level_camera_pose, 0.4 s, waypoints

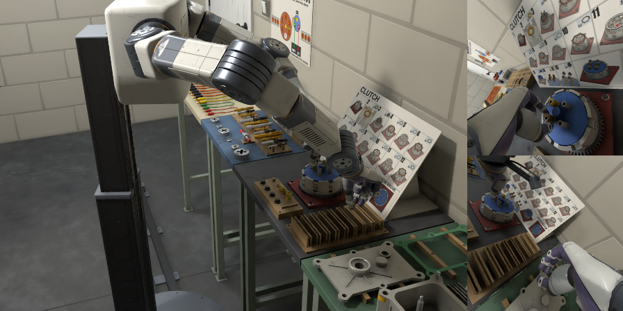R 292 725 1112, 1 100 0, 72 -1 69, 10, tips 15 34 124, 23 59 125, 6 59 126, -10 40 66, -21 39 59. L 236 787 1438, -9 99 10, -44 5 -90, 5, tips 15 -33 124, 15 -60 126, 7 -44 64, -10 -42 58, -22 -41 53. Base. Camera 1746, -1 46 89, 100 2 0
R573681528501600500572499569010t500500500i500500500m500500500r500500500l500500500 L559697609491599510456505410005t500500500i500500500m500500500r500500500l500500500 B500500500

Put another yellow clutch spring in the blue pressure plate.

Rt501500500l501500499 L559695609491599510455505411008t500503500i500497500m500500501l500500501
